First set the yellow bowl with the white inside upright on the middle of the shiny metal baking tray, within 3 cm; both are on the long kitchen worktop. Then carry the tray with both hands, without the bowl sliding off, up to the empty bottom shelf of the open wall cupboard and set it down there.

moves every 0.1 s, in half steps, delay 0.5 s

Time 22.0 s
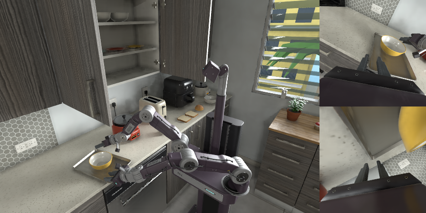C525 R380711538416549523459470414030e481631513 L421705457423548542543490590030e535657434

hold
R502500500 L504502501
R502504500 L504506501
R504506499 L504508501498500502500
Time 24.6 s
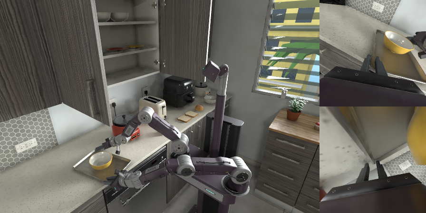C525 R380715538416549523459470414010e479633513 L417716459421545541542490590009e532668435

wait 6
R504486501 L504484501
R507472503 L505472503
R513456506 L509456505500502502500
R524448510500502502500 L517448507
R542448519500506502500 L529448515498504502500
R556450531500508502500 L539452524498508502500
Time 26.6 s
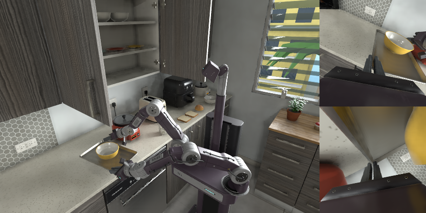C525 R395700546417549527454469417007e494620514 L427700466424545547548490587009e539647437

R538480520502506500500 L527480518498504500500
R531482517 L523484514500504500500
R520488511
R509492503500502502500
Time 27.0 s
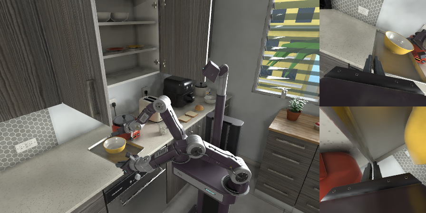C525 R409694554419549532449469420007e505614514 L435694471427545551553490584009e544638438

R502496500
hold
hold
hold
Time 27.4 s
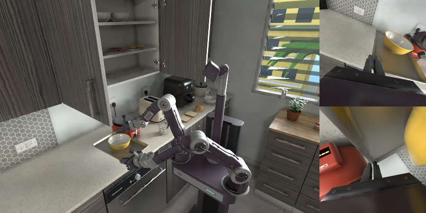C525 R416691558420549535447469421007e512612513 L440691475428545553555490583009e548634439

L504496499498500502500
R504496499 L504496497
hold
hold
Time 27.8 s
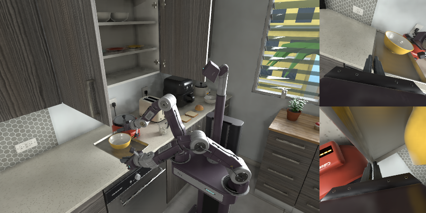C525 R417690559420549535446469421007e512612513 L441690476429545554556490582009e548634439

hold
R504494499
R504490499e498494500 L504492499e498496500
R504482499e498486500 L504484499e498488500
R504474499e498480500 L504476499e498480502
R504470499e498474500 L504470499e498474500
R504464499e498466500 L504464499e498468500
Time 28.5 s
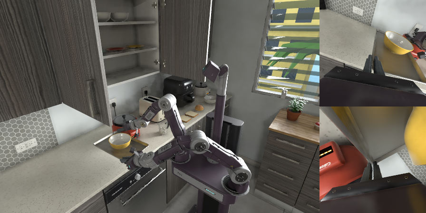C525 R417690559420549535446469422007e512612513 L441690475429545554557490582009e548634439

R504456499e498462500 L504458499e498462500
R504450501e502458500 L504452499e500458500
R504444499e504456497 L504446499e502456502
R504444499e504456497 L504446499e500456502
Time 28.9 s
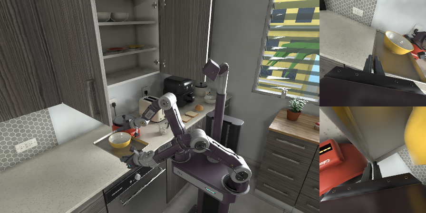C525 R417687559420549535446469422007e512609512 L441688475429544554557490582009e548631439

R504448499e500458500 L504450497e500458500
R504454499e498458500 L504454499e498460500
R502456500e496460501 L502456500e498460500
R502456500e496460501 L504456499e498460500
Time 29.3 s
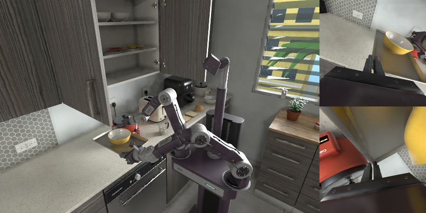C525 R417679559420549535446469422007e513601512 L441679475429545554556490582009e548623439

R504454501e498460500 L504456499e498460500
R506456501e498460500 L504456499e498460500
R506454499e498460500 L504456497e498460500
R504456499e498458500 L504456497e498460500
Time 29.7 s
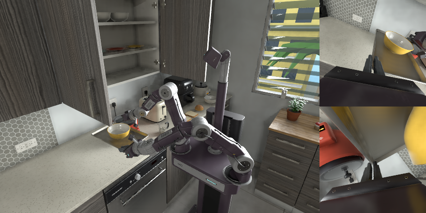C525 R417669559420549535446469422007e513592512 L441669475429544554557490582009e548613439

R504456499e496460501 L504458497e498460500
R504454499e498460500 L504454499e500460502
R504456499e496460501 L504458499e498460500
R504454499e498458500 L504454499e498458502
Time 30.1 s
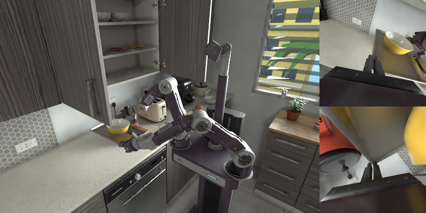C525 R417660559420549535446469422007e513583512 L441660476429544554557490582009e548605439

R504454499e496458501 L504456499e498460500
R504454499e498458500 L504454499e498460500
R504452499e498458500 L504454499e500460500
R504454499e498458500 L504454499e500458500
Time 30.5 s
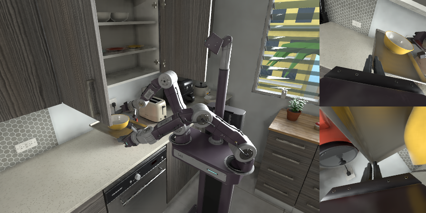C525 R417651559420549535446469422007e513574512 L441652475429545554557490582009e548596439

R504454499e498458500 L504456499e498460500
R504456499e496460501 L504456499e498460500
R504454499e500458500 L504454497e500460500
R506454499e500460500 L504454497e500460500
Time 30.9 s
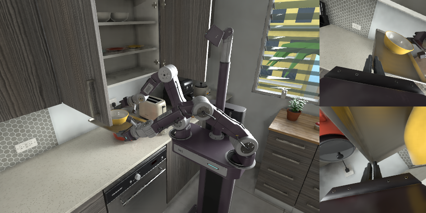C525 R417642559420549535446469422007e513565512 L441643476429545554557490582009e548587439

R506454501e498460500 L504456499e498460500
R504454499e498458500 L504456499e498460502
R504456499e496460503 L504456499e498460502
R504456499e498460500 L506456499e500460502
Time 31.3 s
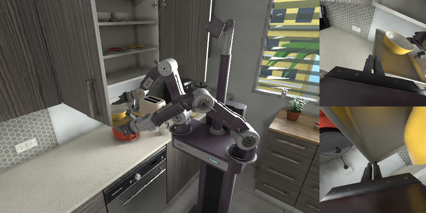C525 R417633559420549535446469422007e513556512 L441634476429545554556490582009e548578439

R504456499e498460500 L506458499e498462500
R504456499e498460500 L504458499e498462500
R506456499e498460500 L504458497e498462500
R506454499e498460500 L504454497e498460500
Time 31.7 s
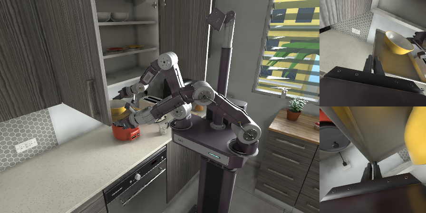C525 R417624559420549535446469422007e513548512 L441625476429544554557490582009e548569439

R504452499e498458500 L504454499e498460502
R504454499e496458503 L504454499e498458502
R504456499e496458503 L506456499e498458502
R506454501e498458500 L506456499e498458500
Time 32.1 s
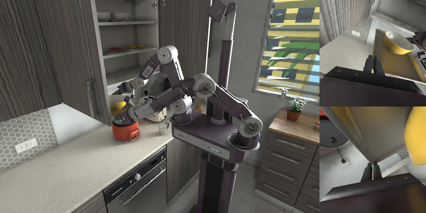C525 R417616559420549535446469422007e513539512 L441616476429544554557490582009e548560439

R506452501e498458500 L504454499e498460500
R504456499e496458501 L504456497e498460500
R504462499e492460503 L506462497e496462501
R504468499e491464506 L506470497e496466501
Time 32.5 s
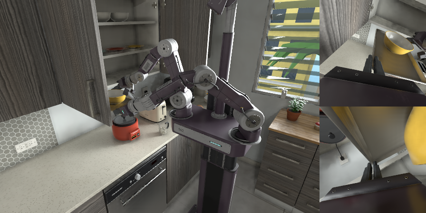C525 R417607559420549535446469422007e513530512 L441607475429545554557490582009e548552439

R504474499e494474503 L504476499e496476501
R504482499e496486503 L504484497e498488500
hold
hold
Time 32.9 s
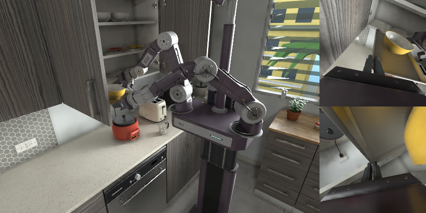C525 R417598559420549535446469422007e513521512 L441598476429545554557490582009e548543439

L506494499
hold
hold
R504494510 L504496510
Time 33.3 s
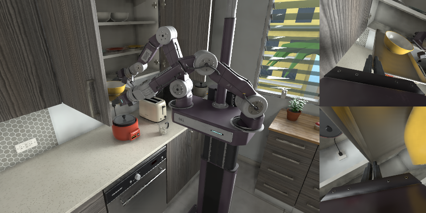C525 R417594559420549535446469422007e512515513 L441594476429544554557490582009e548537439

R499494520 L503494520
R498494533 L504494532498498500500
R497492541500500500500 L501492542
R497490553 L501492553498498500500
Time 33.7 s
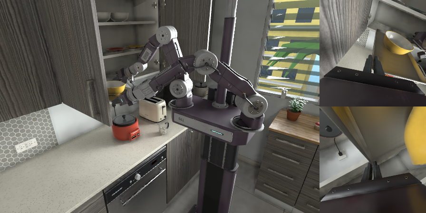C525 R417593559420549535446469422007e512515513 L441594475429545554557490582009e548537439

R494490560502498502500 L503492562500498502500
R492488568502498502500 L502490571500496502500
R491488575500498500500 L501490577
R492488583500498500500 L503490585498498500500
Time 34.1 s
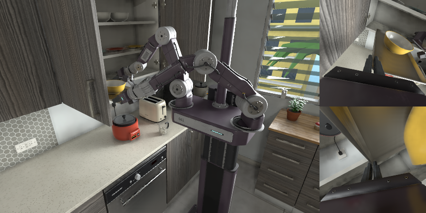C525 R416593563420549535447469421007e511516514 L440593479428545554556491582009e548537441

R495488586 L501492589500498500500
R497490590 L503494589
R501492587 L503496585500500502500
R505492578 L505498576
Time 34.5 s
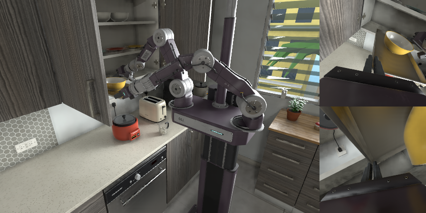C525 R413592577419549533449469420007e508518521 L439592495427545552554491584009e548537448

R508494568 L505498566
R510494557502504502500 L505498554500502502500
R511496549 L506498546
R510496543502504502500 L505500540500502502500
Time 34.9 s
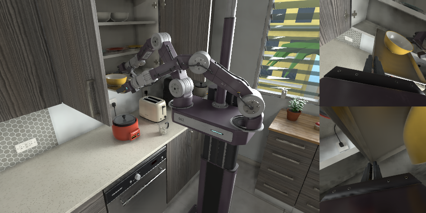C525 R411592594419550531450469419007e504524532 L439592512427545551552490585009e547541458

R509496539 L504500536
R508496535 L505500532500502500500
R507498531500502500500 L505500528
R507498529 L504502526
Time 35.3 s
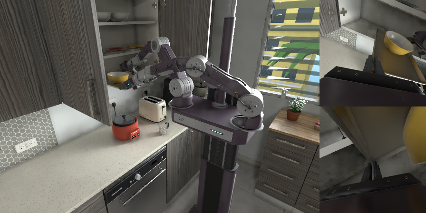C525 R413592611419549532449469420007e503530541 L439592529427545551553491584008e546547466

R506500523502504502500 L506504521502500502500
R504506513 L506510511
R505510503 L504512501500500502500
R504504497 L505508495
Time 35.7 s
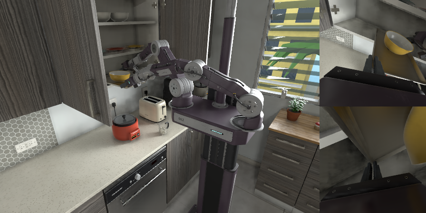C525 R414593620420549533448469420007e502535546 L439592538428545552555491583008e545553471

hold
L505498491
hold
R503496493
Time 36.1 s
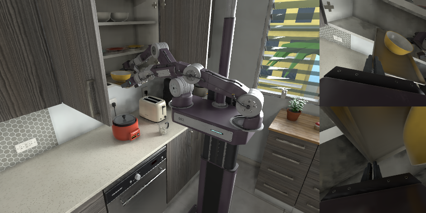C525 R415594626420549535447469421007e502539550 L439594543428545553555491583008e544558474

R503498493
R503502493 L505502493
R503504493 L505506493
R503506493 L505508493
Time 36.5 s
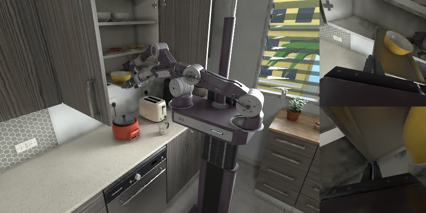C525 R415595626420548535447469421007e502540550 L439595543428545553555491583008e544559474

R503508493 L505510493
R503510493 L505510493
R503508495 L505510493
R503496495 L505496493
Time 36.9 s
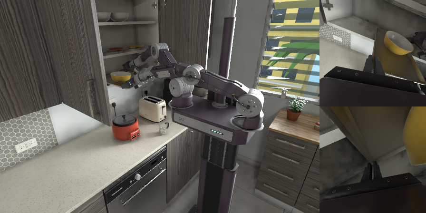C525 R415596626420548535447469421007e502540550 L439596543428545553555491583008e544559474

hold
hold
hold
hold
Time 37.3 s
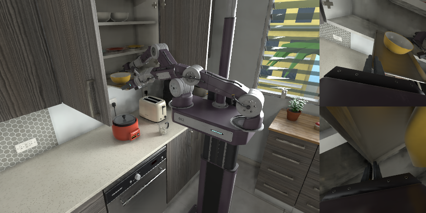C525 R414597626420548535447470421007e501541551 L439598543428544553555491583009e544560474

hold
R503498493 L505500491
R503500493 L505502493500500500523
hold
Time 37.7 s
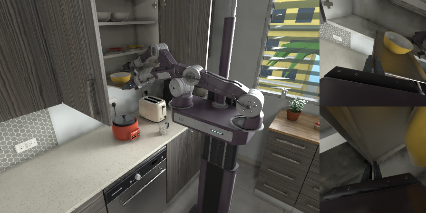C525 R415597626420548535447469421007e501541551 L439598543428545553555491583009e544560474

L505502493
hold
L505500491
L514488485497500496500
L524478476494500491500
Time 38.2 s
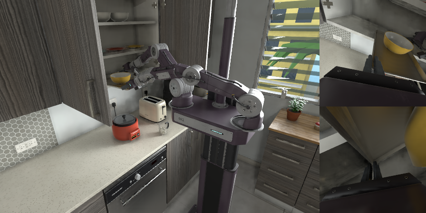C525 R415597626420548535447469421007e501541551 L439598543428545553555491583014e544560474

L536468463492500487500
R503500495 L546464451489500484500
R508500499500504498500 L554468436487500482500
R514500502500508498500 L556476423487500482500
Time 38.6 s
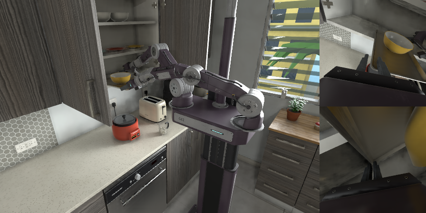C525 R415597626420548535447469421007e501541551 L440598543428545553555491583032e544560474

R522500508500514500500 L555480421489500484500
R529500513500518500500 L552482428489500486500
R533500517500522498500 L546484437489500486500
R538500520500526498500 L537486447492500487500
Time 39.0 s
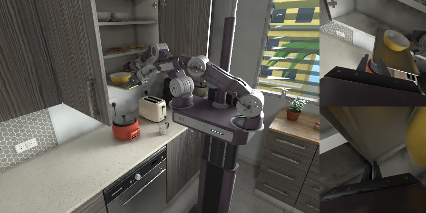C525 R415597626420548535447469421007e501541551 L448591536433555549554491584032e548548471

R542500519500528500500 L531490456494500489500
R544500517500530500500 L524492465494500491500
R543500513500528498500 L515496479
R538500510500524498500 L506498489
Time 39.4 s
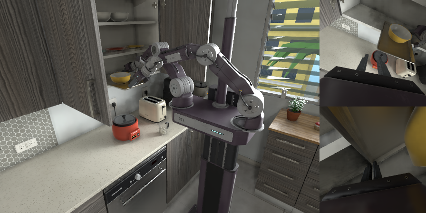C525 R419597629424548543439469427007e502539550 L458587520439565545553492584032e556533463

R532500509500520500500
R528500507500518500500
R525500506500516500500
R523502504500514498500
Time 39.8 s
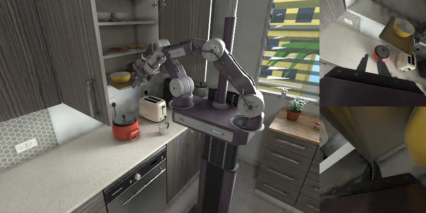C525 R428597634435548559425469442007e503535546 L464584513443571542553492585032e561528459

R521500506500514498500
R521502506500514498500
R522500508498514500500
R524500510498514500500
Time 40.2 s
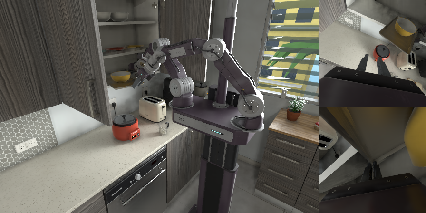C525 R434597636444548567417469453007e504533544 L465584512443571542553492585032e561527458

R526500512500516500500
R531500513500518498500
R537500516500522498500
R540500519500524500500
